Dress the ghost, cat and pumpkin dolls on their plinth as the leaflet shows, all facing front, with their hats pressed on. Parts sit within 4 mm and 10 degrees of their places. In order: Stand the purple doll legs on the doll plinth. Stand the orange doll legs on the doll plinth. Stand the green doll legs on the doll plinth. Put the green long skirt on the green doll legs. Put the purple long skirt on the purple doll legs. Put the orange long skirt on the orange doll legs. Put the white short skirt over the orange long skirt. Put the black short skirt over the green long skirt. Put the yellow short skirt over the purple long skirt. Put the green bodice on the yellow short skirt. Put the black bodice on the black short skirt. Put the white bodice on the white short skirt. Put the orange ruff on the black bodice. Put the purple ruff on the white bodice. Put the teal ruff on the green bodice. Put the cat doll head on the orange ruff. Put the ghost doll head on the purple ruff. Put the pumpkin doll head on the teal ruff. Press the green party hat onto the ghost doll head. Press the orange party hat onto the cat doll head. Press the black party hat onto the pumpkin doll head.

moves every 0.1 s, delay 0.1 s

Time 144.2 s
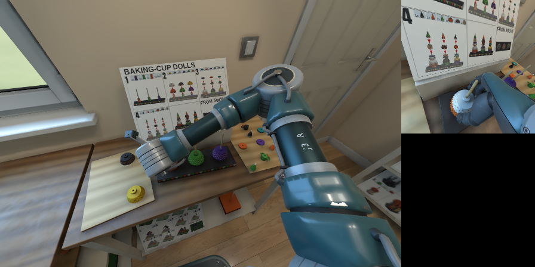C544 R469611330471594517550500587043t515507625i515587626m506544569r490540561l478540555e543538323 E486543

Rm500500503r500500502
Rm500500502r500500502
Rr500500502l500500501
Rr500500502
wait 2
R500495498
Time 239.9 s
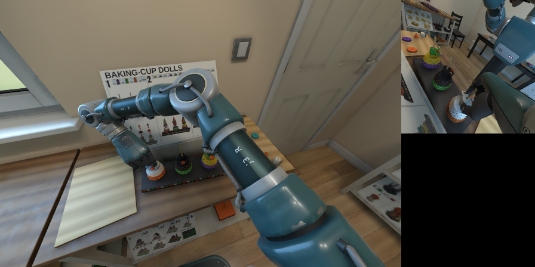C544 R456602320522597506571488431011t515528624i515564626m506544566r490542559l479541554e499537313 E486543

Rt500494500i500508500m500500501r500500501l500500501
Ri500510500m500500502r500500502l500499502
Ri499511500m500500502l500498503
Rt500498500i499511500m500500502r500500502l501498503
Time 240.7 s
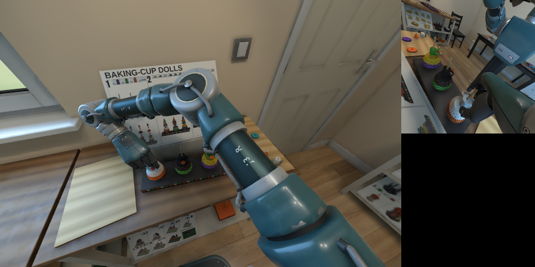C544 R456602320522597506571488431024t515521624i515577626m506544572r490541563l479538558e499537313 E486543

Ri500496500r500500502l500501501
hold
Rr500499501
Rr500499501
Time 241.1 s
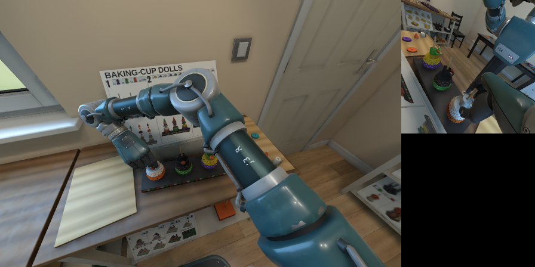C544 R456602320522597506571488431022t515521624i515573625m506544574r490541565l479539559e499537313 E486543

hold
R500499499
R500496499
R500491499e497492496
R500484499e496484493
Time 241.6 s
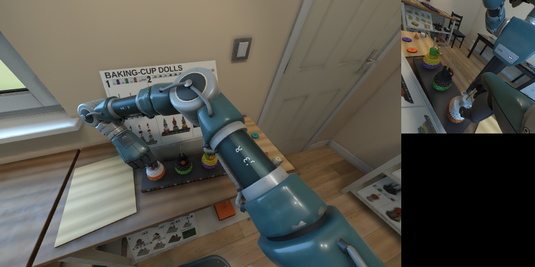C544 R456601320522597506571488431022t515521624i515573625m506544574r490540566l479539560e499537312 E486543

R500479499e496479491
R500474499e495475487
R500471499e493472482
R500472499e491473480
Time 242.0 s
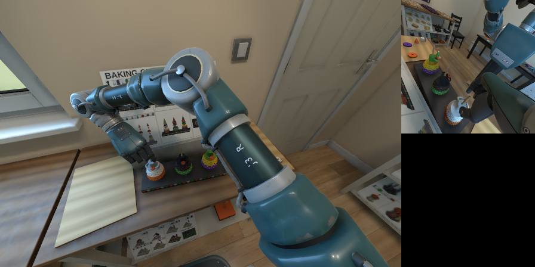C544 R456592320522597506571489431022t515521624i515573625m506544574r490540566l479539560e498528308 E486543

R500477499e490477480
R500484499e491484484
R500489499e493491489
Re496496495
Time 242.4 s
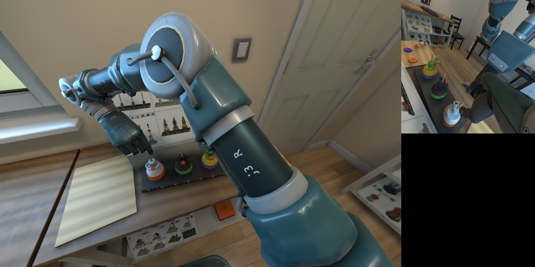C544 R456583320522597506571489431022t515521624i515573625m506544574r490540566l479539560e495517300 E486543

hold
R500500499
hold
hold
Rt500497501i500505501
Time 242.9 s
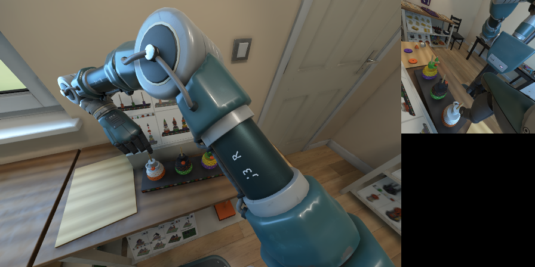C544 R456583320522597506571488431022t515521624i515573625m506544574r490540566l479539560e494516299 E486543

Rt500487502i499515502
Rt500476500i500524500
Rt500473498i500525497
Rt501480497i501517496
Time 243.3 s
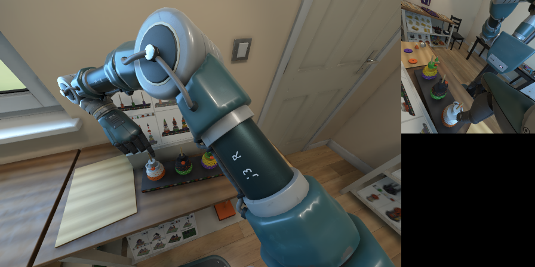C544 R456583320522597506571488431051t515503626i515594627m506544574r490540566l479539560e494516299 E486543

Rt500490498
hold
Ri500503499
R501499499t500501500i500503499
R505499499500498500500
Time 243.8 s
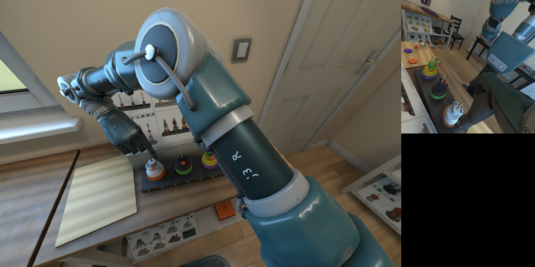C544 R456583320522597506571488431070t515488623i515602625m506544574r490540566l479539560e494516299 E486543

R509499500500495500500t500504501i500499500e510497505
R517498502501491501500i500498500e519495509
R524497505501488502500t500506501i500498500e527492512
R530497506501485502500t500506501i500499500e535492514
